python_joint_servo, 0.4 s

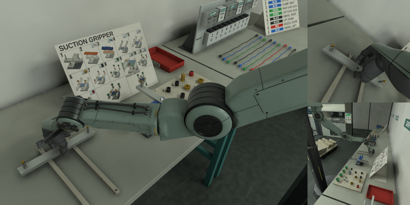R joints 35 44 37 -24 -51 42, 675 -471 16, 0 -1 -100, 41 -91 1, 26, tips 20 34 148, 31 79 149, 8 79 149, -13 48 77. Torso joints 749. Base. Camera 611 142 669, -32 -71 -62, -93 36 6
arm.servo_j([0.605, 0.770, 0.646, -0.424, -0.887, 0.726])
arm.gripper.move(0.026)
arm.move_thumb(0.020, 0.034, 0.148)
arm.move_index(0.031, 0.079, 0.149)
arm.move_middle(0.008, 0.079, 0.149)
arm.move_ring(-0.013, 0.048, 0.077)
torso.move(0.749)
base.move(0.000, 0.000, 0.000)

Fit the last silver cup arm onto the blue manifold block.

arm.servo_j([0.637, 0.678, 0.926, -0.302, -1.019, 0.503])
arm.gripper.move(0.010)
arm.move_thumb(0.021, 0.051, 0.144)
arm.move_index(0.030, 0.070, 0.147)
arm.move_middle(0.007, 0.069, 0.146)
arm.move_ring(-0.013, 0.049, 0.072)
base.move(0.000, 0.000, -0.001)
